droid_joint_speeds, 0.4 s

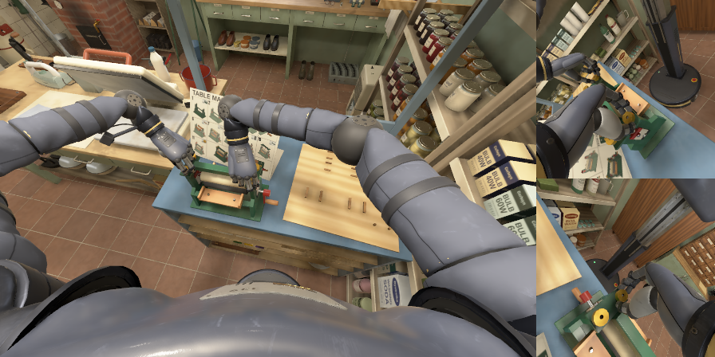R joints 76 -9 -94 56 107 -105 -128, 426 77 222, 1 0 -100, -96 -28 -1, 20, tips 15 28 125, 24 63 126, 7 64 126, -10 40 66, -21 39 59. L joints 77 60 -94 85 122 -79 -103, 460 305 224, 0 0 -100, 48 88 0, 20, tips 16 -29 125, 24 -63 126, 6 -65 126, -10 -40 66, -21 -39 60. Torso joints 910. Base. Camera 118 3 747, 52 3 -85, 6 -100 0

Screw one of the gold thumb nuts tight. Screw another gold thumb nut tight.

[0.00, 0.01, 0.00, 0.01, 0.00, 0.00, 0.00, 0.96, 0.002, 0.039, -0.006, -0.002, -0.025, -0.004, -0.002, -0.009, -0.006, 0.000, 0.000, -0.007, -0.001, 0.003, -0.005, 0.00, 0.00, 0.00, 0.01, 0.00, 0.00, 0.01, 0.96, 0.001, -0.017, -0.005, -0.002, 0.012, -0.004, 0.000, 0.015, -0.004, 0.000, 0.000, 0.000, -0.001, 0.000, -0.003, 0.000, 0.000, 0.000, 0.000]
